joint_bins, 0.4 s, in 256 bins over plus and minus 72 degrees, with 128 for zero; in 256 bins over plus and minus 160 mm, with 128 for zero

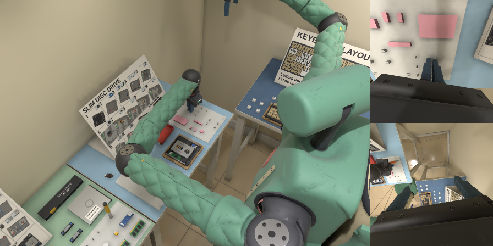R joints -27 88 54 105 95 -116 14, 543 -718 1225, 0 0 -100, 0 -100 0, 110. L joints 73 -10 -93 82 -107 87 -16, 589 -397 824, 0 0 -100, 95 -32 0, 4. Torso joints 670. Camera 174 535 1978, 27 -57 -78, -90 -44 0

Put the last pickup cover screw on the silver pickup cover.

128 128 128 128 128 128 128 255 128 129 128 129 128 128 128 14 128
